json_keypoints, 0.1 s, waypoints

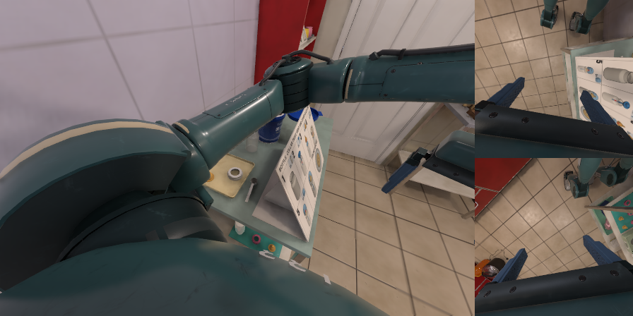R 293 -380 268, 0 0 -100, 0 100 0, 110. L 415 -35 295, 0 0 -100, 0 100 0, 110. Base. Head 51 44. Camera 81 65 537, 46 56 -69, 78 -63 0
{"right": {"points": [293.2, -380.0, 388.2, 293.3, -445.1, 268.2, 293.3, -315.1, 268.2]}, "left": {"points": [414.6, -35.3, 415.4, 414.6, 29.7, 295.3, 414.6, -100.3, 295.4]}, "base": [0.0, 0.0, 0.000], "head": [0.893, 0.760]}

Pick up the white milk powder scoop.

{"right": {"points": [293.6, -380.6, 387.8, 293.6, -445.6, 267.9, 293.6, -315.6, 267.8]}, "left": {"points": [415.0, -35.8, 415.1, 415.0, 29.2, 295.2, 415.0, -100.8, 295.1]}, "base": [-1.0, 9.1, -0.019], "head": [0.884, 0.761]}
